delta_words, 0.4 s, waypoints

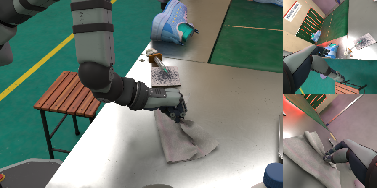R 69 508 606, 43 90 4, 90 -43 10, 0, tips 12 32 106, 15 43 106, 6 37 54, -9 36 48. L -108 307 941, 0 100 0, -90 0 -43, 81, tips 13 10 103, 18 -89 104, 3 -89 105, -11 -90 102. Camera 543, -3 58 81, 100 5 0

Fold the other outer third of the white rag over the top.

R left 11 down 8 near 2 tipaway 1 tipright 8 open 1t501512496i500491497m500500501r500499501 L right 0 tipaway 0
